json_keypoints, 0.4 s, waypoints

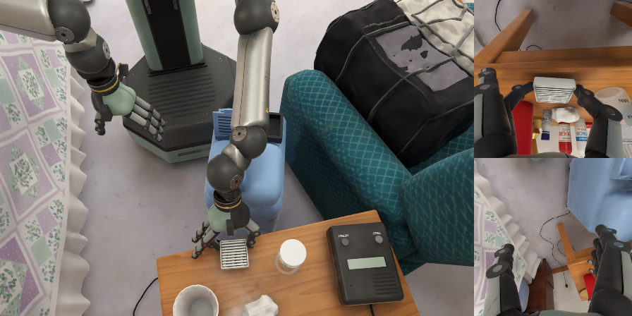R 481 -120 157, 14 4 -99, 25 96 7, 126, tips 0 -75 145, 23 74 147, 0 74 147, -23 74 147. L 776 68 29, 41 -5 -91, 14 99 1, 60, tips 0 42 145, 23 -91 139, 0 -36 146, -23 -90 139. Camera 966 53 879, -44 8 -90, 21 98 -2
{"right": {"points": [464.3, -124.1, 275.8, 462.1, -190.1, 151.8, 499.0, -49.1, 162.2], "thumb": [0.0, -75.3, 145.1], "index": [23.0, 73.6, 146.7], "middle": [0.0, 73.6, 146.7], "ring": [-23.0, 73.6, 146.7]}, "left": {"points": [726.8, 73.5, 138.6, 781.1, 107.4, 29.5, 770.1, 27.8, 28.9], "thumb": [0.0, 41.9, 144.9], "index": [23.0, -90.8, 138.7], "middle": [0.0, -36.2, 146.4], "ring": [-23.0, -89.7, 139.2]}}

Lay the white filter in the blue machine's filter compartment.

{"right": {"points": [464.0, -124.1, 275.9, 461.9, -190.1, 151.9, 498.8, -49.1, 162.3]}, "left": {"points": [713.3, 76.2, 203.6, 766.5, 102.6, 94.3, 757.5, 37.8, 93.9], "thumb": [0.0, 27.3, 143.0], "index": [23.0, -88.8, 139.8], "middle": [0.0, -16.2, 142.5], "ring": [-23.0, -82.2, 143.1]}}
